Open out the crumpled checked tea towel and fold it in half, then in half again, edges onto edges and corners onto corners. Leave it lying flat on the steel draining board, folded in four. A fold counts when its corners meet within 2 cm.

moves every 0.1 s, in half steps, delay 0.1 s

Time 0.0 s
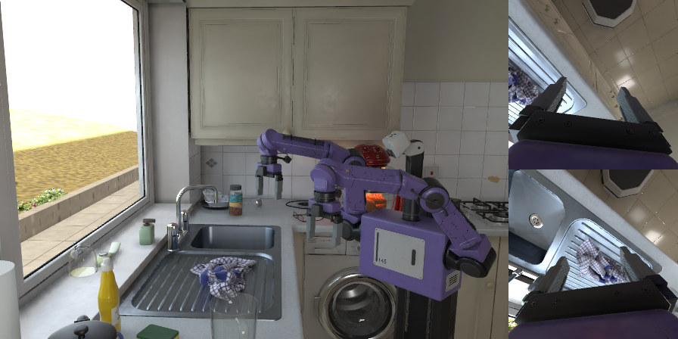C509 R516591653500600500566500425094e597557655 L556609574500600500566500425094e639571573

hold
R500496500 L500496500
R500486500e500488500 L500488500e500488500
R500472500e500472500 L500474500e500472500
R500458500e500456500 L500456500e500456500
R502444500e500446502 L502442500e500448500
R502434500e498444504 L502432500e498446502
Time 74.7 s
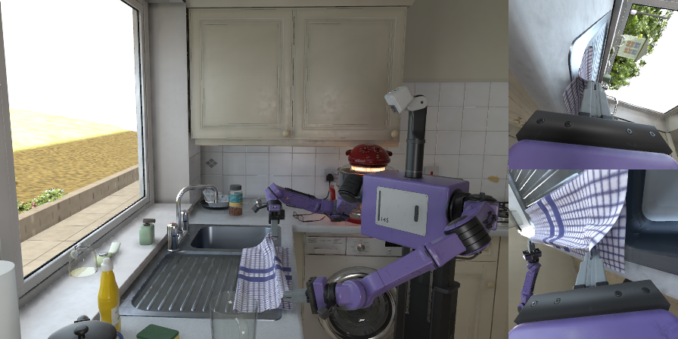C509 R524643686499575434501566575002e604625736 L525645551411522540480402509002e644587522

hold
hold
hold
R516508504500502500500e526458524 L508512510496500490500
R530518506500504500500e548414542 L516524520492502482500
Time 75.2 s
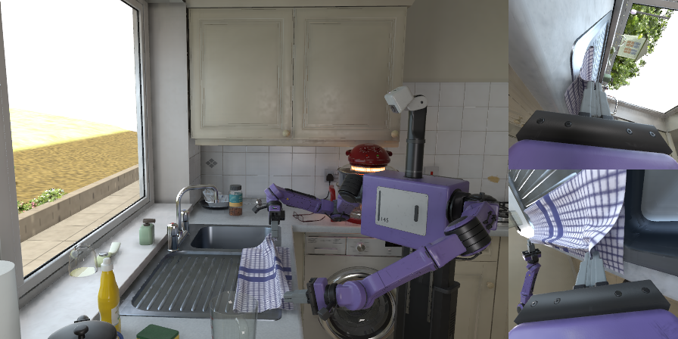C509 R524643686499575434501566575002e604625736 L525645551411522540480402509002e644588522

R536526506e552392548 L516530524490502478500
R532526506500502502514e542398538 L512528520490502480500
R524524504500502502506e528422524 L508528512492502482500
R518520502500500502511e518440516 L502524508494502486500
Re510458510 L500520504496502490500
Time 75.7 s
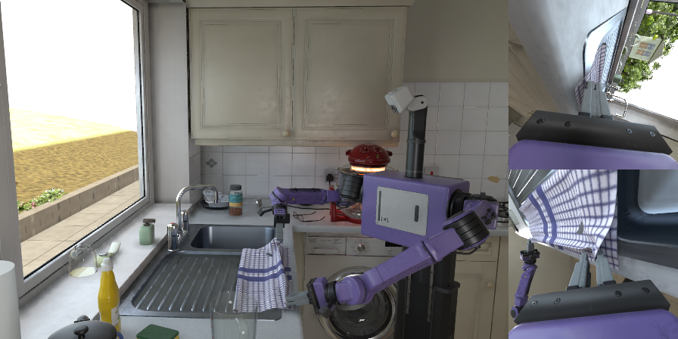C509 R530648687498575434502566575006e613606744 L527651555415536539467407515002e642583524

R508506502500500500519 L500514502496502494500
R504500502 L500512502
R502498502 L500510500498500496500
R500494506 L500508500
R500488512e500488502
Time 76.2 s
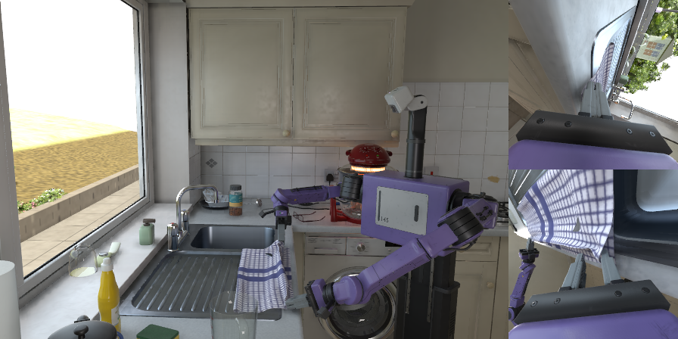C509 R531649687498575434502566575030e614602745 L527654555417540539464408517002e640582525

R502468524e506474504
R502448536e508448508
R502432546e510422510
R500430548e504400510
R500446534e504414504
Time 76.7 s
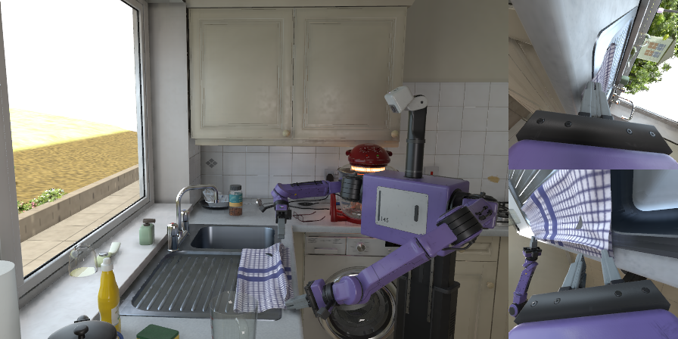C509 R532642693497575434503566575030e615596746 L527654555417540539463408517002e640582525

Re502450502
hold
hold
hold
R500500500
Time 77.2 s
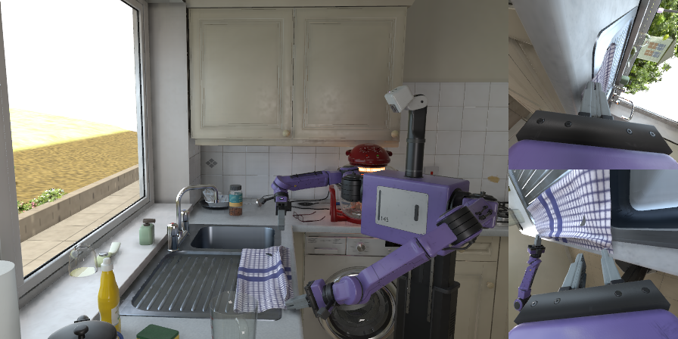C509 R532635697498575434502566575030e615585746 L527654555417540539463409517002e639582525

R498500494500500500503
R494494468504500502500 L498498500
R487488436510502504500 L494496500
R481482402514502506500 L488496500
R477478380518502508500 L482498498
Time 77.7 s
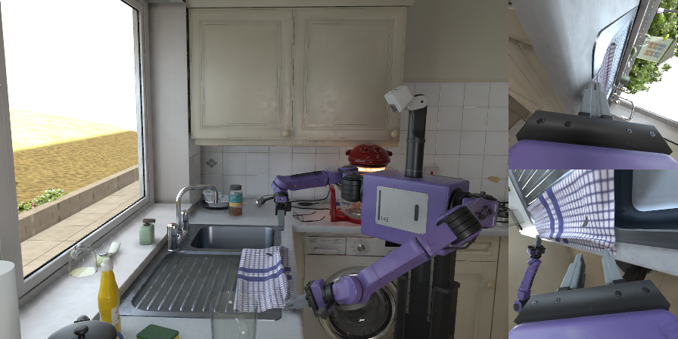C509 R531635693497576435502565576033e614585747 L527654555417541539463409517002e639581526

R475478368520502510500 L484500498
R473480362520502510503 L486502500
R473482360520502510500 L496506500
R473482358518502510504 L504506498
R475486358518502512500 L516506496
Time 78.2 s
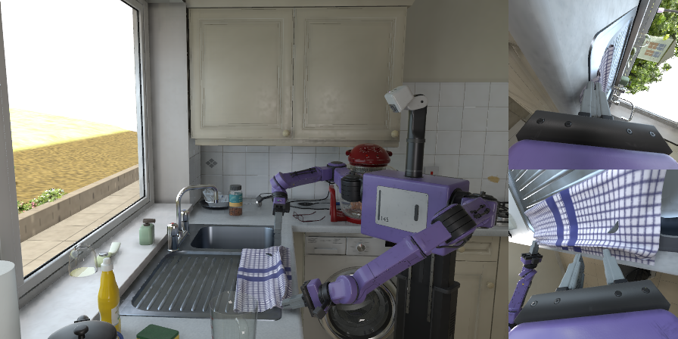C509 R525631668492584447500554584036e597580747 L524654555417540539463409517002e637581528

R473490356518502512500 L526506496e526504480
R473494356520502512500 L534506496e534506474
R473496356520504510503 L536504496e536504474
R473498354520504510500 L538504496
R473504356518504512500 L538504496
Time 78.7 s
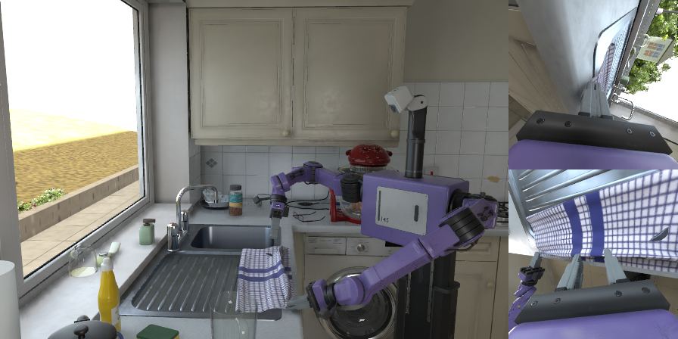C509 R520629641486590459498541591040e566580737 L529654555417540539464408517002e641582524

R471508356518504512500 L538504496
R471512356520504512500e383558343 L536504496
R471516356520502512500 L528502498
R473520358520502512504 L520500498
R473526358520502512500 L516500498
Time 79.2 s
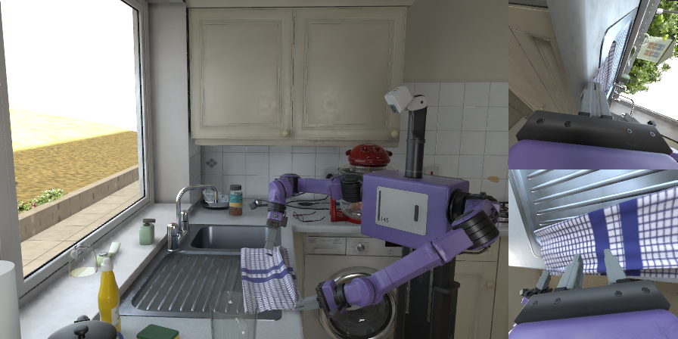C509 R514631612479594472497528596040e540590710 L535654554417540539464408517002e648583520

R473530360520504512500e461526326 L514500500
R473532362520502512500e477518324 L514498500
R473534362520502512500e495518326 L514498500
R473536364520502512500
R473538364520502512503 L508498500
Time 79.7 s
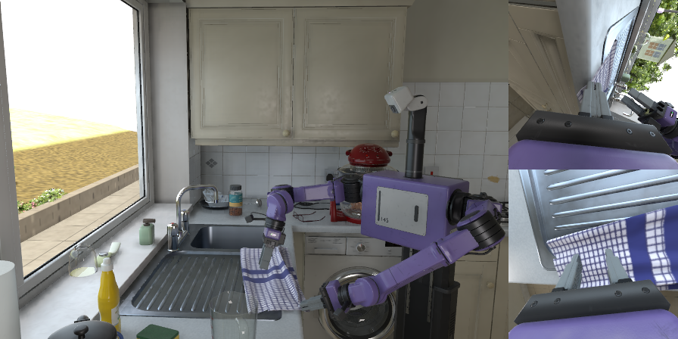C509 R508637585473595486497514599044e531596675 L538654553417541539463409517002e651583518

R473540366520502512500
R473538372518502512500e563500327 L502500500
R483526408514502510500
R492514450
hold
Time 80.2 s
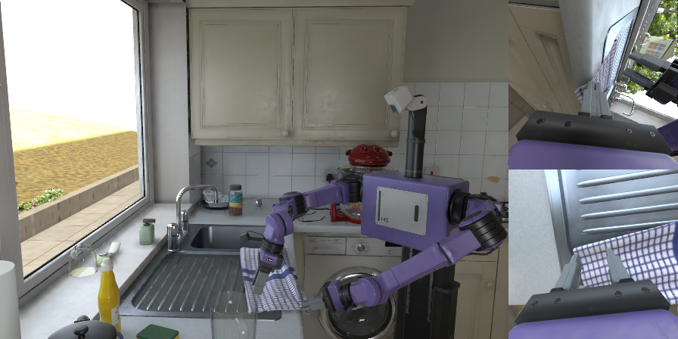C509 R503645559468595499498500600047e539596641 L539654553417541539463409517002e651582518

hold
hold
hold
hold
hold
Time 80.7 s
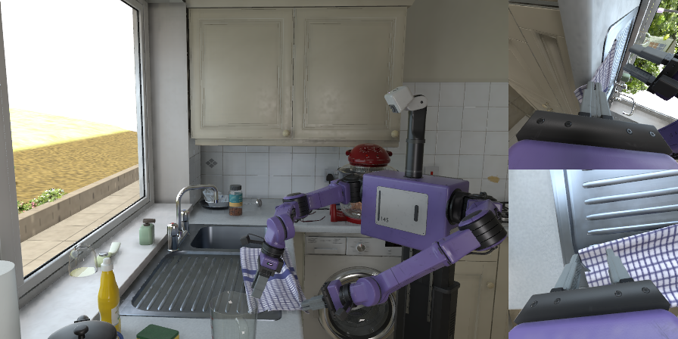C509 R502645557466594500498499600047e541596638 L539654553417541539463409517002e651582518

hold
hold
hold
hold
R500502496496514494500
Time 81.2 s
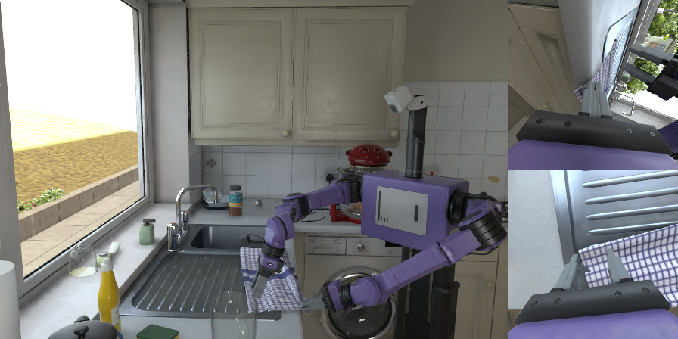C509 R502645557466594500498499600047e541596638 L539654553417541539463409517002e651582518

R498502494490528490497
R498504492486540486500
R500504492486544484500
R498504492486546482500
R500504492486546482500
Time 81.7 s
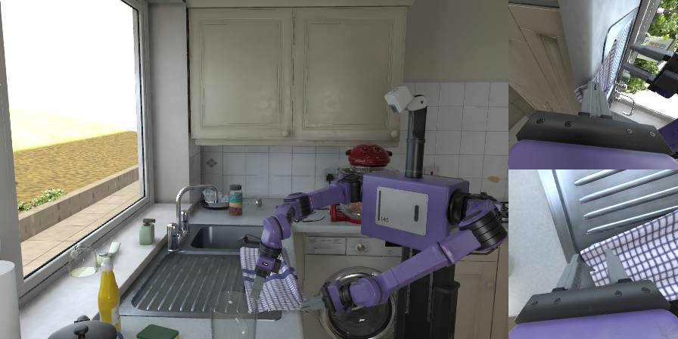C509 R502646556472596500516504599044e542595636 L539654553417541539463409517002e651582518

R500504492484546484500e508502486
R498504494484546484496e506504490
R498504494486544484500
R498504494486544482500
R498504492486546484500
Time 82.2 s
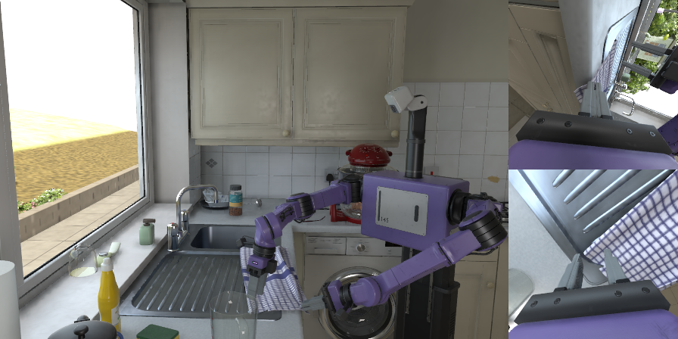C509 R502647554484599497550511586040e545595632 L539654553417541539463409517002e651582518

R498504492484546484500
R498504492484546484500
R498504492484546482496
R498504492486546482500
R500504492486546482500
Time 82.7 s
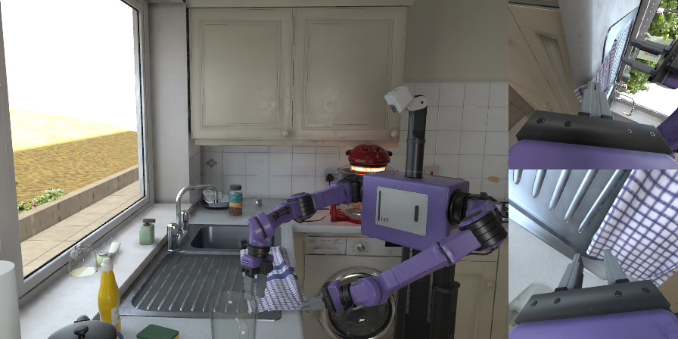C509 R501648553492599491573512567036e545594632 L539654553417541539463409517002e651582518

R500502492486546484500e496510506
R498504492486544484497
R498504492484544484500
R498506494484546482500
R498504494484546482500
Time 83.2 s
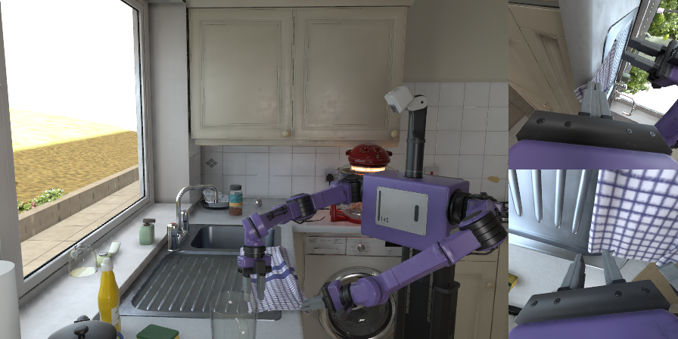C509 R501649551500598482592507540033e544596633 L539654553417541539463409517002e651582518

R498506492486544484500
R500520492490532488500
R500536492494520492500
R500544492
R500542494498504498500
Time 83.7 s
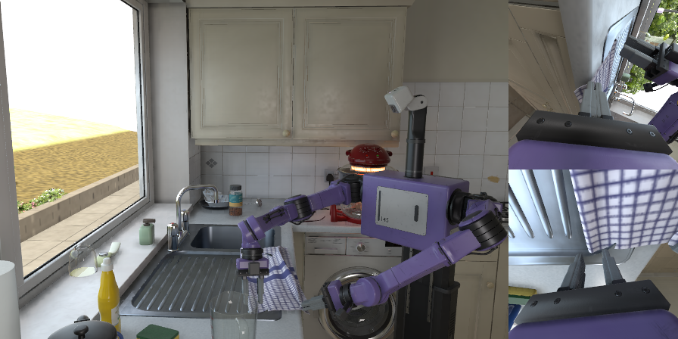C509 R501651550503596473599500514033e543598636 L539654553417541539463409517002e651582518

R500530496
hold
R500506500
hold
hold
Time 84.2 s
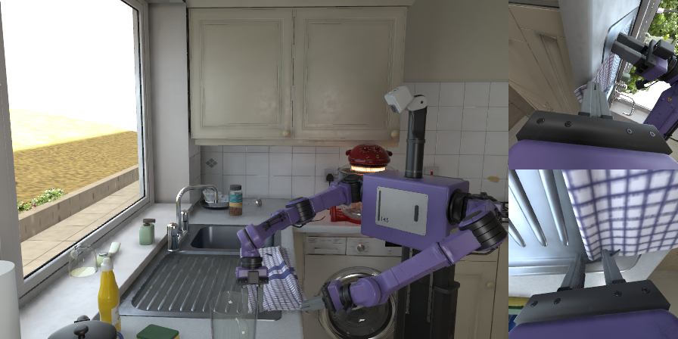C509 R501657549504596473599500512033e544600635 L539654553417541539463409517002e651582518

hold
R500504502
R500508502
R500510502
R500510502500500500490
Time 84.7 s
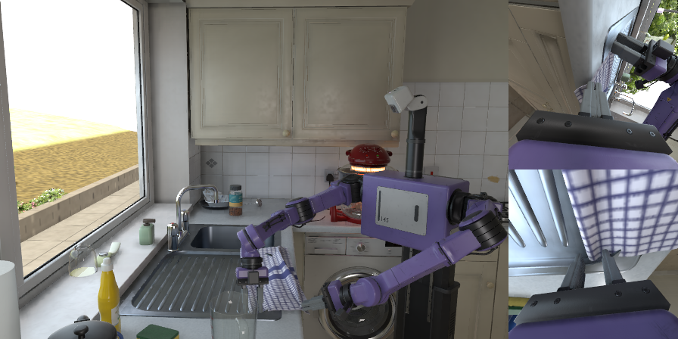C509 R501657549504596472599500512033e544600635 L539654553417541539463409517002e651582518

R502510502
R506508502502500500488
R510506502
R510502502502500500492
R512502502
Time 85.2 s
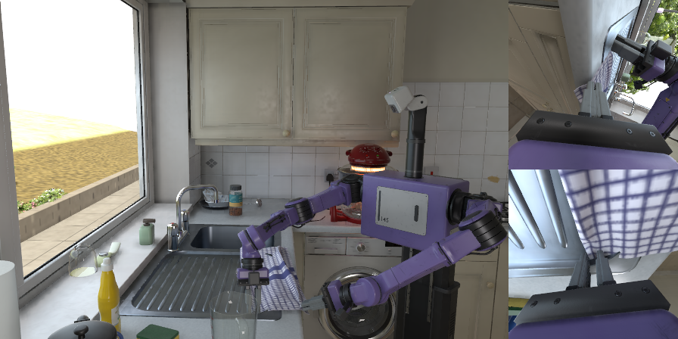C509 R502658549503596472599500512007e543601636 L539654553417541539463409517002e651582518

R512504502500500500495
R510504502
R510504502
hold
R504506502
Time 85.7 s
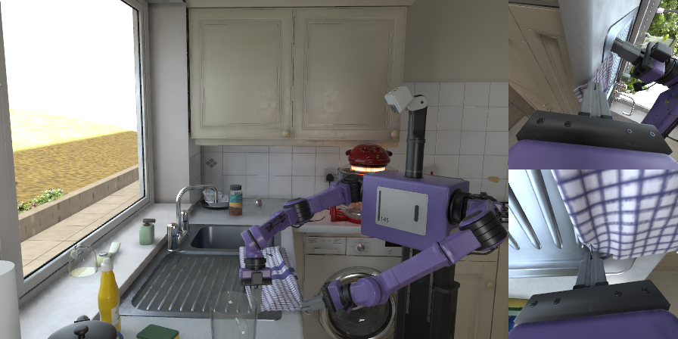C509 R503658549503596472599500512002e542601638 L539654553417541539463409517002e651582518

R502506502
hold
hold
hold
R500502500 L500500504502496504500
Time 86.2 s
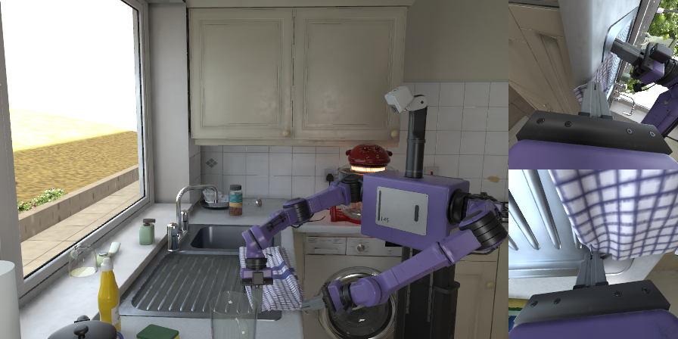C509 R504658550503596472599500512002e542601639 L539654553417541539463409517002e651582518

R500500500 L502500506504492508500
R500496500 L504500504506488512500
R500494500 L504498502506486514500e560608486
R500490500 L508498502504484514500
R500482500 L512498506506482518500e530542496
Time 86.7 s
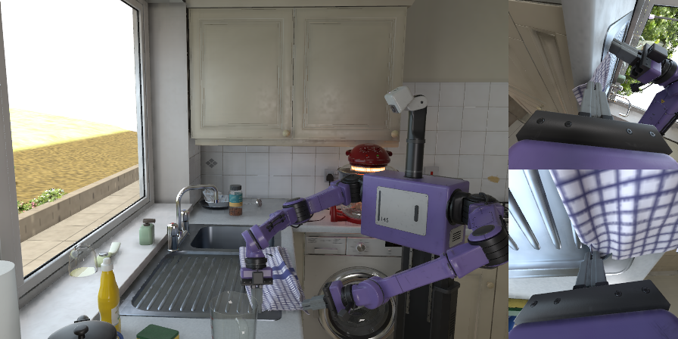C509 R504658550503596472599500512002e542601639 L539654554413535536467406513002e658594515

R498476502 L514502508504480520500e504508500
R498478502 L512506506504482516500e496492500
Le496492500
hold
hold
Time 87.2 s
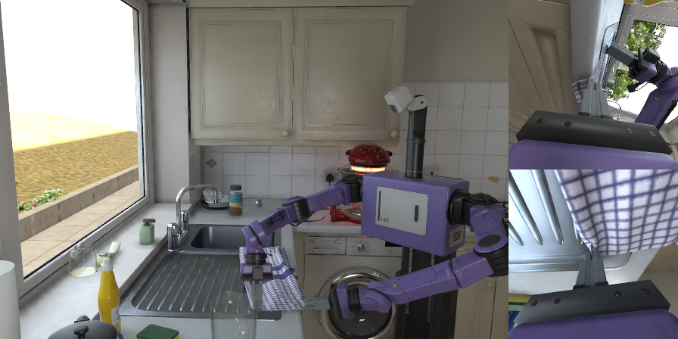C509 R504654550503596472599500512002e541600639 L542654556407525526476403506002e660598515

hold
R500500500
R498498500 L500498502
R496492500 L502492502
R492486498 L502488502
